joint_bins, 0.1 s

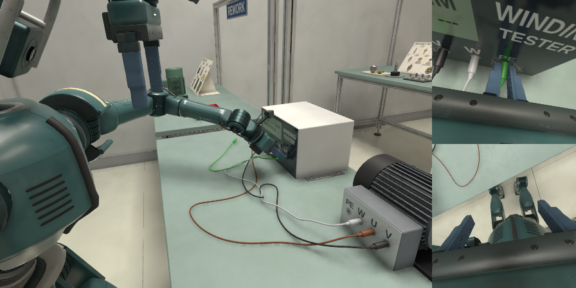R joints 148 13 -96 90 -33 98 -103, 289 5 392, 0 0 -100, 0 -100 0, 110. L joints 81 68 -92 92 -130 47 54, 605 437 59, 69 16 -71, 22 -98 0, 12. Torso joints 357. Base. Camera 391 -424 469, -1 93 -38, 100 -2 -6

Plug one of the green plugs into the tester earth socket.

128 128 128 128 128 128 128 255 128 128 128 128 128 128 128 62 128 128 128 128
